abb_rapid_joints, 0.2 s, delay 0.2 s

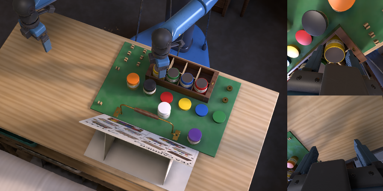R joints 9 31 79 0 -109 2, 602 -302 233, 0 0 -100, -20 -98 0, 94. L joints -14 -3 99 0 -96 -33, 413 135 91, 1 0 -100, -73 -69 -1, 60. Torso joints 815. Base. Camera 1191 489 1614, -38 -21 -90, -48 88 0
T_ROB_R: MoveAbsJ [9.3,30.7,78.8,-0.2,-109.4,2.4], vmax, fine, tool0;
T_ROB_R: g_MoveTo 94.0;
T_ROB_L: MoveAbsJ [-13.7,-2.6,99.1,-0.1,-96.1,-32.9], vmax, fine, tool0;
T_ROB_L: g_MoveTo 60.0;
Set_torso [815.0];
Set_base [0.0,0.0,0.0];

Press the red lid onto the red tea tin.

T_ROB_R: MoveAbsJ [9.3,30.8,78.5,-0.2,-109.3,2.5], vmax, fine, tool0;
T_ROB_L: MoveAbsJ [-9.6,0.7,104.0,0.1,-104.6,-33.1], vmax, fine, tool0;
T_ROB_L: g_MoveTo 64.9;
Set_base [0.2,-0.1,0.0];
